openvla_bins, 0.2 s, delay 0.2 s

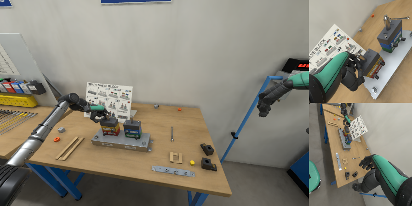R 300 37 245, -1 86 51, -60 -41 69, 62, tips 15 8 124, 21 85 125, 4 85 125, -13 85 122, -28 88 109. L -322 110 664, 0 86 52, -52 44 -73, 0, tips 16 -36 105, 19 -59 107, 7 -43 67, -10 -41 59, -22 -41 53. Base. Camera 602, 1 -85 -52

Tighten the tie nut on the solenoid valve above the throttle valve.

128 128 128 128 128 128 165 128 128 128 128 128 128 128 128 128 128 128 128 128 128 128 128 128 128 128 55 85 28 129 132 128 128 124 129 128 128 131 128 129 130 128 128 130 128 128 128
